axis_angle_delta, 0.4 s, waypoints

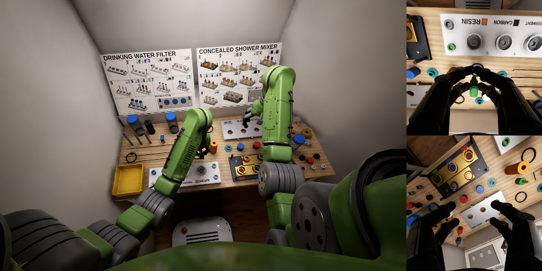R 485 -288 225, -1 1 -100, 51 86 0, 64, tips 18 -41 147, 18 39 147, -18 39 147, -18 -39 147. L 436 -31 134, 3 0 -100, 0 100 0, 0, tips 18 5 146, 18 -6 146, -18 -14 146, -18 14 146. Base. Camera 100 -9 839, 51 -6 -86, -12 -99 0

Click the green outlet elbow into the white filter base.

right position: 2.7 -5.1 -0.6; rotation: -0.08 -0.07 -0.99 7.9; gripper: 6.0; thumb: 0.0 0.4 0.0; index: 0.0 -0.1 0.0; middle: 0.0 -0.1 0.0; ring: 0.0 0.1 0.0
left position: -6.1 -6.3 -2.9; rotation: -0.99 0.17 0.03 0.3; gripper: 0.0; thumb: 0.0 -1.3 -0.6; index: 0.0 1.8 -1.0; middle: 0.0 1.9 -0.9; ring: 0.0 -1.9 -0.9
base: 0.0 0.0 0.0
